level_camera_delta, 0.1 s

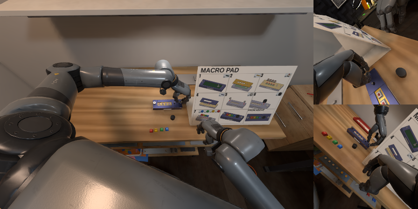R 213 542 188, 1 100 -5, -16 5 99, 31, tips 17 23 123, 26 71 125, 6 71 125, -13 40 67. L 131 545 392, 0 100 0, -100 0 7, 14, tips 17 -32 123, 25 -63 124, 6 -62 124, -13 -41 66. Head 22 56. Camera 596, 0 83 56, 100 0 0

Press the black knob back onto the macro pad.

R500500500500500500499t500501500i500500500m500500500r500499499 L495489492500493500504t500503500i500498500m500497500r500500500
